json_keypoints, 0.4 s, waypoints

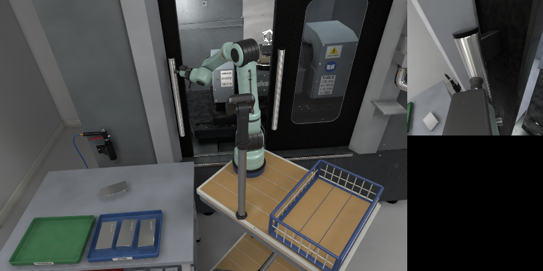R 812 -88 561, 98 20 0, 20 -98 0, 40. Camera -375 842 1208, 58 -55 -60, -72 -69 -7
{"arm": {"points": [694.8, -111.8, 561.5, 806.4, -58.4, 561.2, 818.4, -117.2, 561.2]}}

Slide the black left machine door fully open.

{"arm": {"points": [705.2, -105.4, 560.7, 816.7, -52.0, 560.6, 828.8, -110.8, 560.5]}}
